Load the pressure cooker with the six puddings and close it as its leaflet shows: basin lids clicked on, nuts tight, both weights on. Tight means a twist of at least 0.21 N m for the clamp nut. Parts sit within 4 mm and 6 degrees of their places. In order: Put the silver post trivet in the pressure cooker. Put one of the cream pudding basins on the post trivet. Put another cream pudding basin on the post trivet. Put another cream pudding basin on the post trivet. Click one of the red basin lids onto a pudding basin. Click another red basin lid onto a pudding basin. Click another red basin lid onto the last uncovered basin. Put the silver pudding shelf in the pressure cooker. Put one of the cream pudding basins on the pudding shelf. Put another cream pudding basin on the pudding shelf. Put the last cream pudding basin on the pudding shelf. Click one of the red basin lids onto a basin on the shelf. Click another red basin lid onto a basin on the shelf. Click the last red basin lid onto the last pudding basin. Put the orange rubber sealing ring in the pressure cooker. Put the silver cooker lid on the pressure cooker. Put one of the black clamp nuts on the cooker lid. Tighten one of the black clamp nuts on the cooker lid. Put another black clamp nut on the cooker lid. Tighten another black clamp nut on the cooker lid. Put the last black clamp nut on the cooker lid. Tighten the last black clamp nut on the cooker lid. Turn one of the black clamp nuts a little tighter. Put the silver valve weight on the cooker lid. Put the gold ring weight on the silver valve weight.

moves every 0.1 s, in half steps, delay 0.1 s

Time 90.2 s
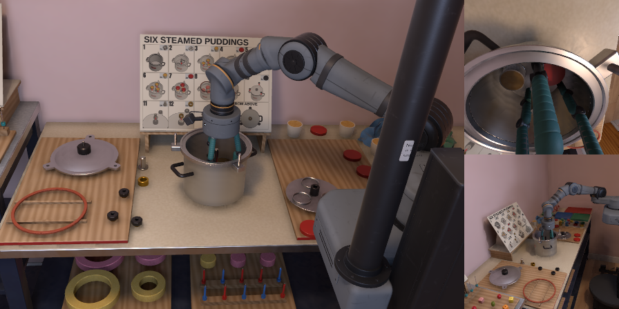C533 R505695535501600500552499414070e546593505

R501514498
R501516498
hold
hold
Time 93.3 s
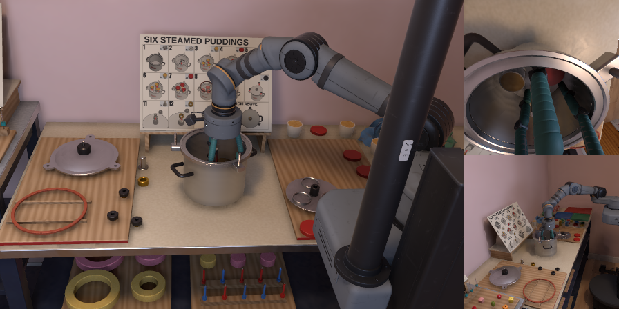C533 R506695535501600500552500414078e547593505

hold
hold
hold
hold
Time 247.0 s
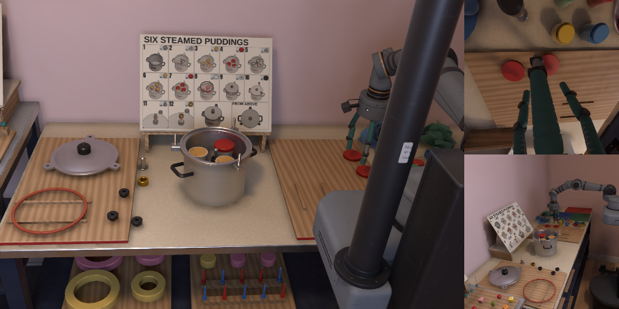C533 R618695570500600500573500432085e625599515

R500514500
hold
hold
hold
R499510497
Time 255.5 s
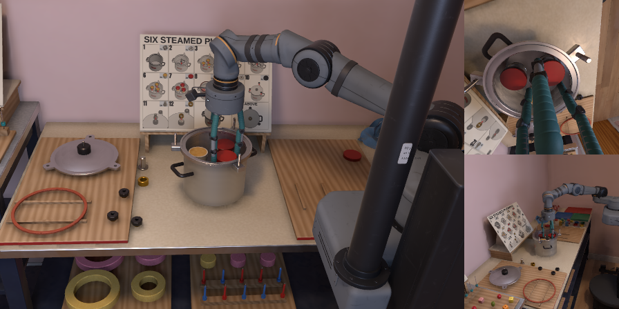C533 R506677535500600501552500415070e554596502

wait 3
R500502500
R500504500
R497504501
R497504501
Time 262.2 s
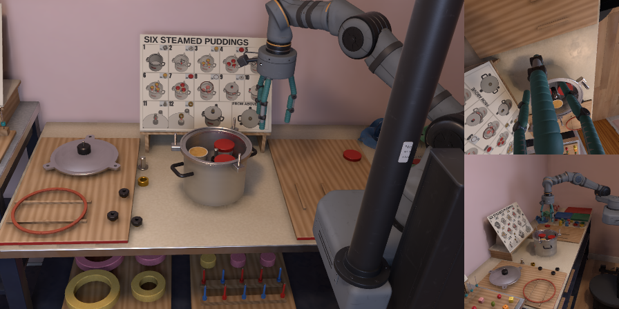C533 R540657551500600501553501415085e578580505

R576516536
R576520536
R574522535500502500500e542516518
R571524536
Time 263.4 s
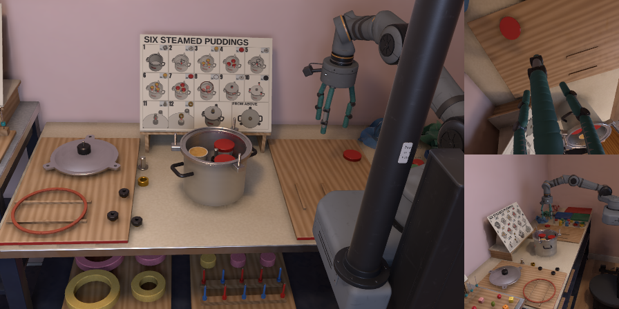C533 R589672574500600500550500414085e605587518

R576524536502502501500
R576526536
R571526536501502498500
R568532535
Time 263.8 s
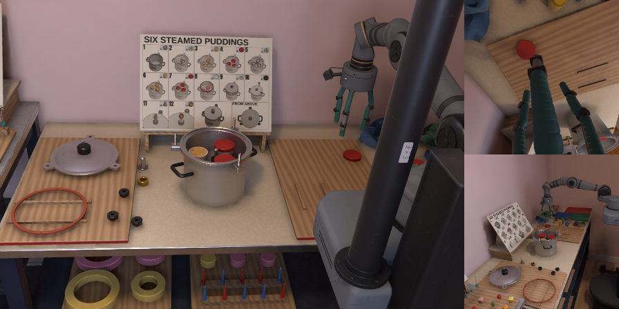C533 R606677582500600500549500413085e614593523

R562538532
R550546524502502501500
R537552515
R525552508
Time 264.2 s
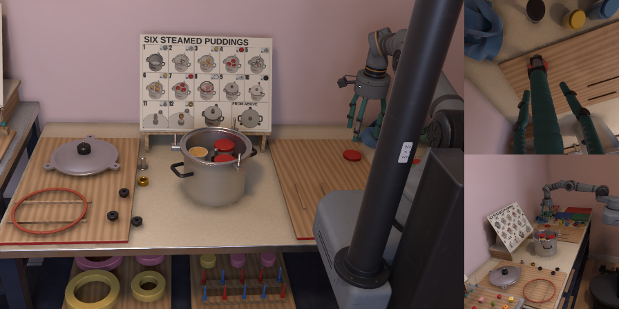C533 R619687587499600500548500412085e620601529

R518546504
R512534503
R508522502
R505510503
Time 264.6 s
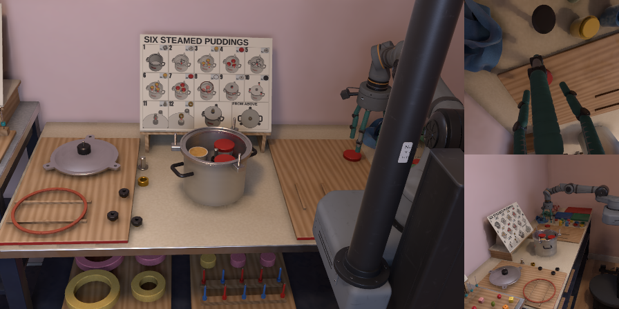C533 R622696588500600500548500412085e622608531

R502504501
hold
hold
R498512499
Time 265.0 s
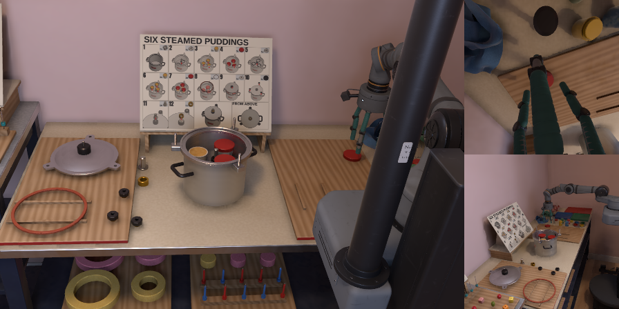C533 R623697588500600500548501412085e622609531

R497526501500500500494
R497532501
R499532502
R502526501e501526498
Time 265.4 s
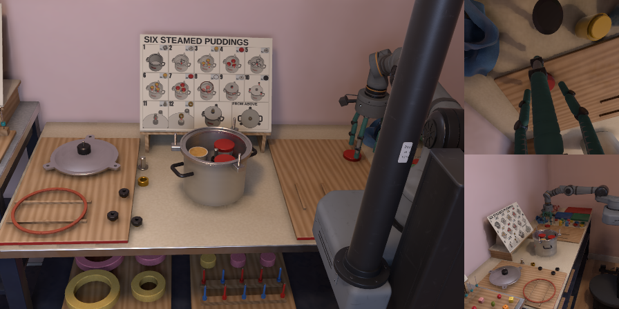C533 R622702588500600500548500412079e621612531

R500520500
R498510499
hold
R500500500
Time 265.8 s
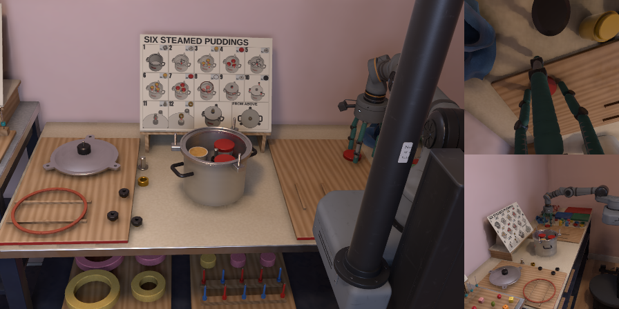C533 R622706588500600500548500412079e621616531

hold
hold
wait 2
R502502501
R504504502
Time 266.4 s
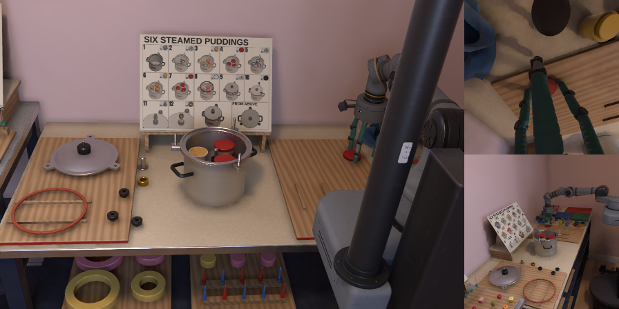C533 R622706588500600500548501412079e621616531

R501506503
R497504501
R498504499
R501504498
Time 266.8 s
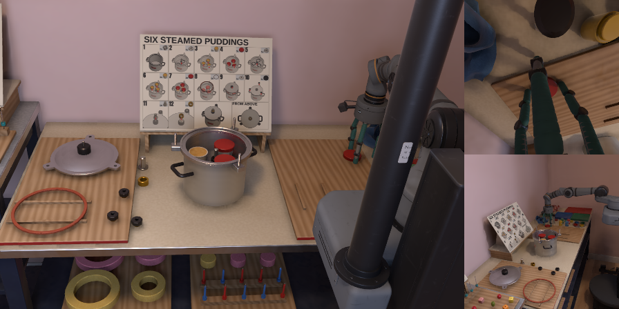C533 R622707589500600500548500412079e621617531

R503504499
R500504500
R500500500
hold
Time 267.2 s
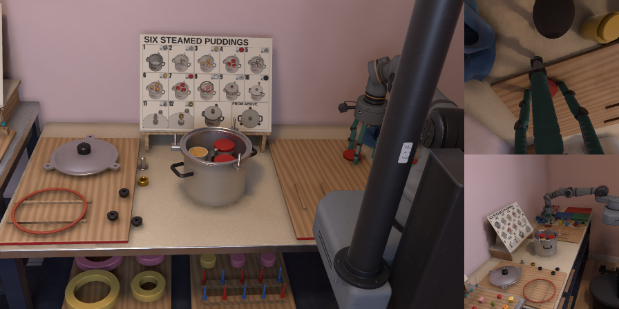C533 R623707588500600500548501412079e621618531

hold
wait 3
R500500500500500500488
hold
hold
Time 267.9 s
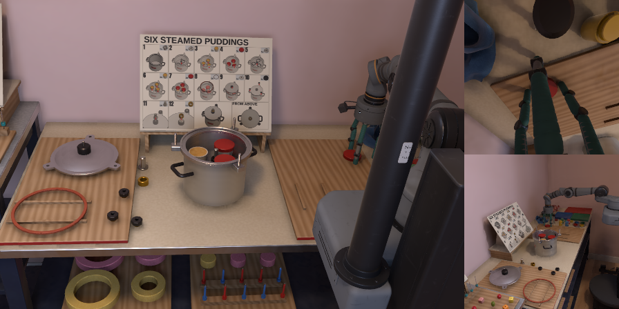C533 R623707588500600500548500412077e621618531

hold
hold
hold
R499502502501500498496
hold
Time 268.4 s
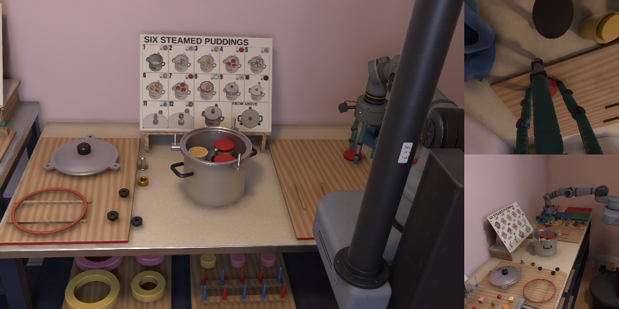C533 R623707588500600500548500412070e621617531

hold
hold
hold
R500486500
R500470500
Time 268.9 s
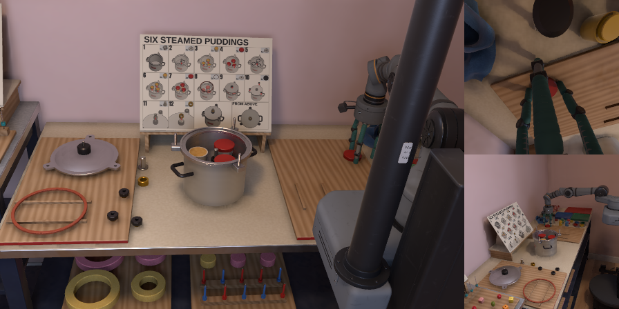C533 R623707588500600500548500412070e621617531

R501458498
R498454495
R488444492
R482434491
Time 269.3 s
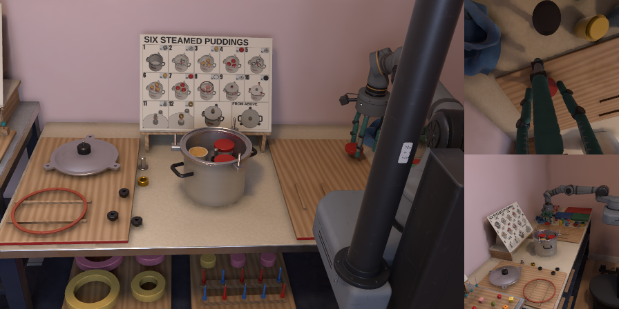C533 R622699588500600501548501412070e622611530

R478424490
R477420489
R475420488
R471422486e485456489
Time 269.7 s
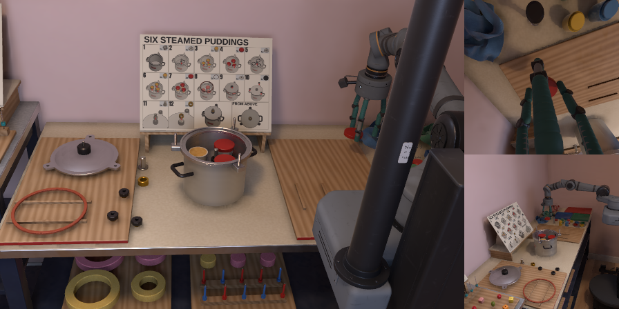C533 R618682586500600501548501412070e620598527

R463424485
R455428483
R443438479
R434448475
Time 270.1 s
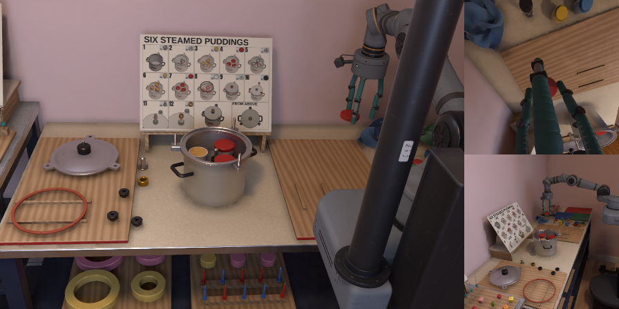C533 R610665583500600501548501412070e616588524

R427462472
R423474470497498501500
R420486468
R420496468500498500500
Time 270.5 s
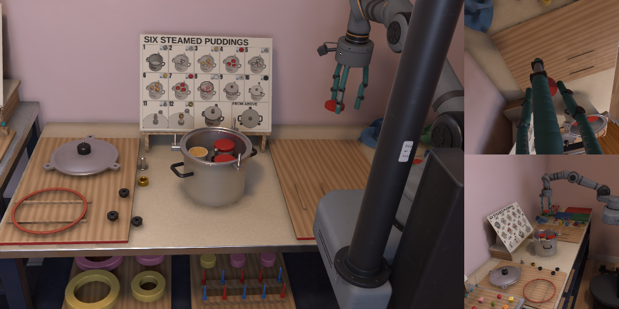C533 R594656577500600501549500413070e608581520

R421502466e461502479
R421502466
R420502468
R419502470499498502500
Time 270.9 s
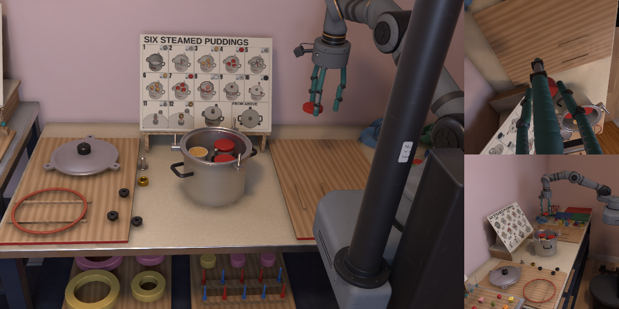C533 R576656570501600501549500413070e599580516

R419500470
R420498468
R420498468
R419500470
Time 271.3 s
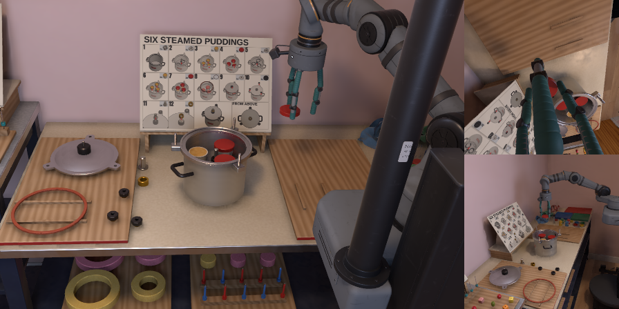C533 R558656564500600501550500413070e589580513

R417502469
R417502469500498500500e448514488
R420502468
R423502467
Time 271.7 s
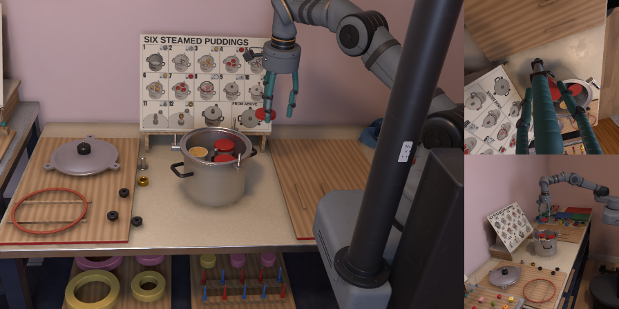C533 R540656557500600500550500414070e577581511

R423500467
R422500469499498502500
R420500468
R417502469
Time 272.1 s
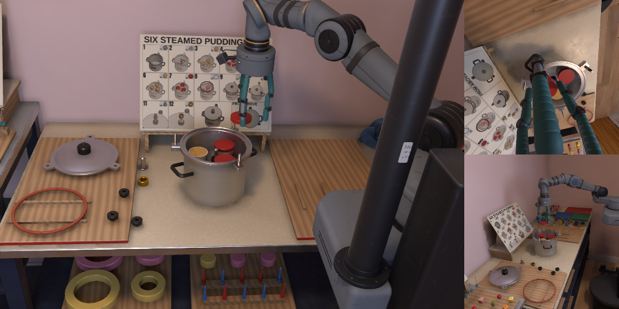C533 R523656550500600500551500414070e564583509

R417500469502498501500
R419502470
R429508473
R442516479
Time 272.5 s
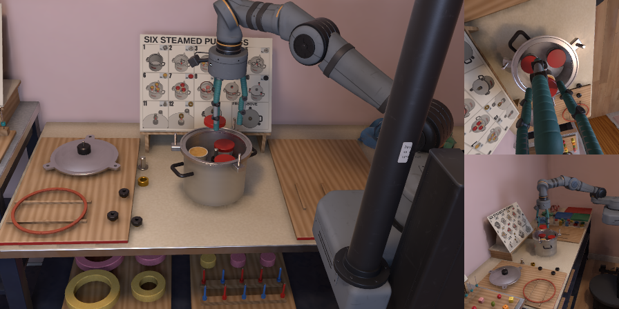C533 R504657543500600500552500415070e550586506

R466530488e473530496
R486540498
R499536502
R502524501
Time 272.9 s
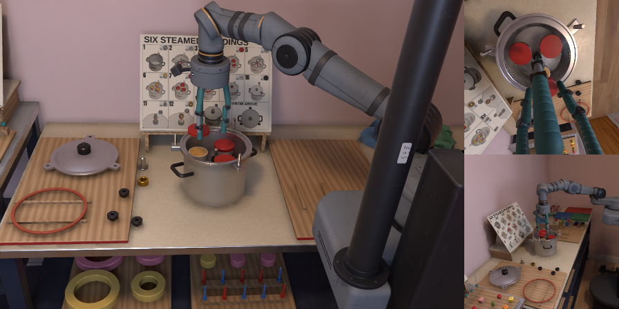C533 R496663540500600500552500415070e543591505

R500512500
hold
hold
hold
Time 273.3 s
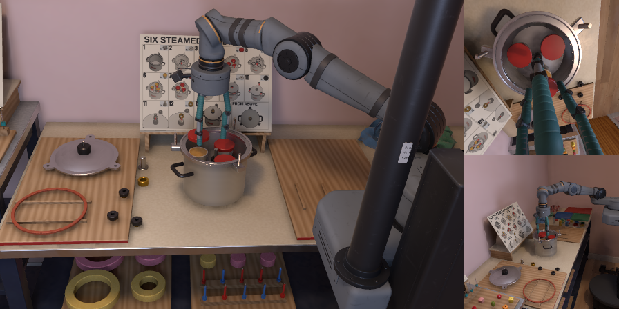C533 R496666540500600501552501415070e543593505

R503516499
R503532499
R502540501
R502538501
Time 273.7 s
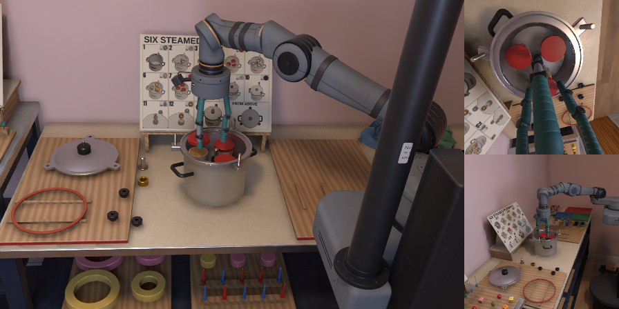C533 R496670540500600500552500415070e544595505

R500532500500500500500
R500522500
R500512500
hold
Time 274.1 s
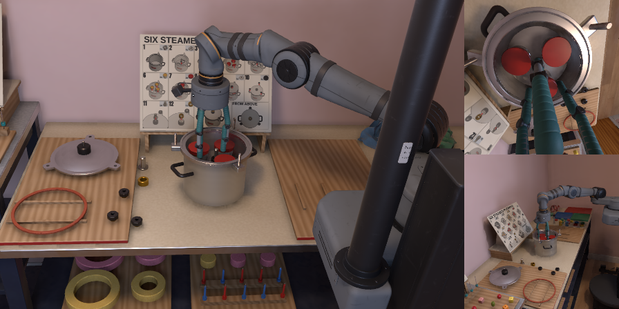C533 R496677540500600500552500415070e544599506

hold
hold
hold
R499502502
R499504502
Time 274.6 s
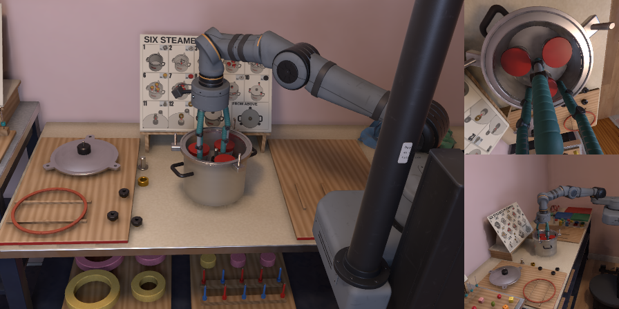C533 R496677540500600500552500415070e544600506

R499504502
R500504500
R500504500
R500506500
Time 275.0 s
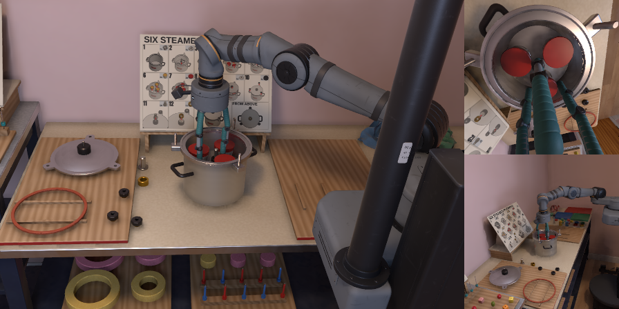C533 R496678540500600500552500415070e544600506

R500506500
R500506500
hold
R500502500
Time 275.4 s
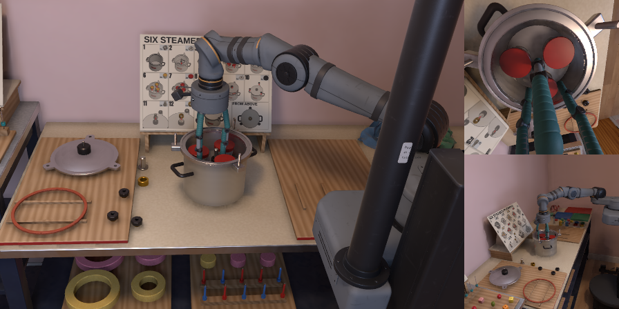C533 R496680540500600500552500415070e544601506

R500504500
R499504502
R499506502
R500506500
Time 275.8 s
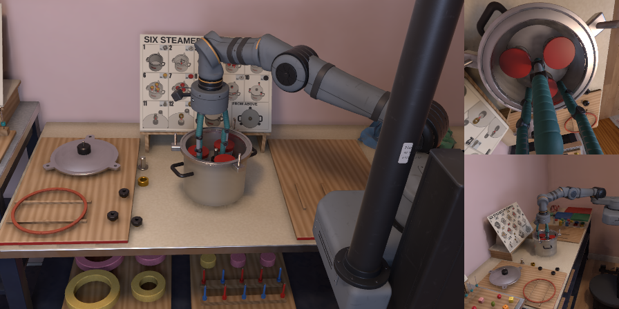C533 R496680541500600500552500415070e544601506

R500508500
R500508500
R500500500
hold
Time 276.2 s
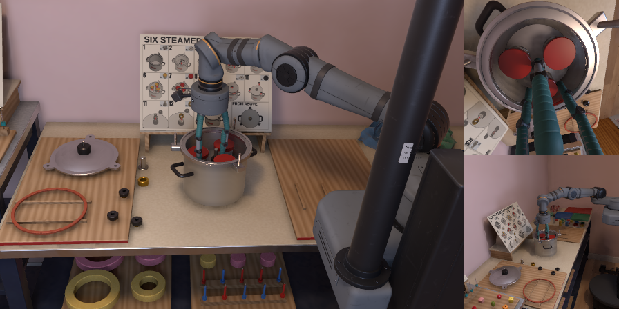C533 R496680541500600500552501415070e544602506

hold
hold
hold
hold
R500498500
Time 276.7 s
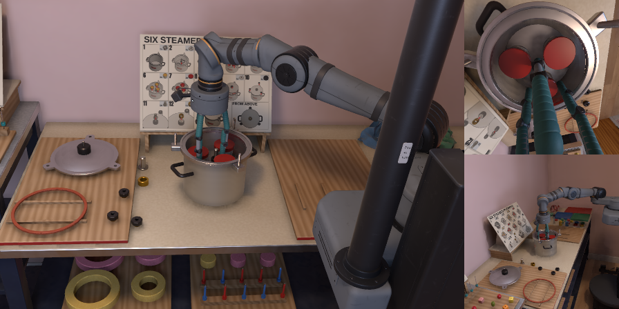C533 R496680541500600500552500415070e544601506

R500494500
hold
hold
hold
hold
